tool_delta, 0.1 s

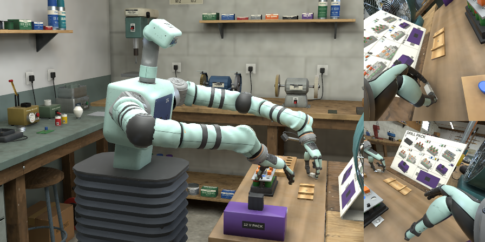R 282 444 1406, 7 86 50, 99 0 -14, 81, tips 13 -10 103, 18 89 104, 3 90 105. L 491 522 1724, 0 100 0, -39 0 92, 23, tips 12 -15 105, 13 -64 105, 6 -36 62. Base. Camera 542, 0 18 98, 100 0 0

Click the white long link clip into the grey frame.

L499501500500500500490t501493500i501506500m500500500 B500500500
